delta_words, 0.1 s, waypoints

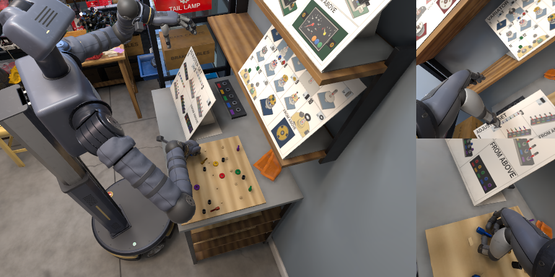R -97 1076 674, 1 100 -2, 57 1 82, 9, tips 18 30 106, 18 64 108, 6 44 74, -10 41 66, -21 39 60. L -111 590 918, 40 91 9, -89 41 -21, 96, tips 15 12 123, 21 -106 124, 4 -106 125, -13 -107 122, -28 -104 102. Base. Camera 1082, -1 81 58, 100 1 0

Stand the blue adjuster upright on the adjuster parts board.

R left 3 away 2 tipaway 9 tipleft 12 open 1i500499500m500500500r500500500l501500499 L right 0 tipaway 0 B500500500
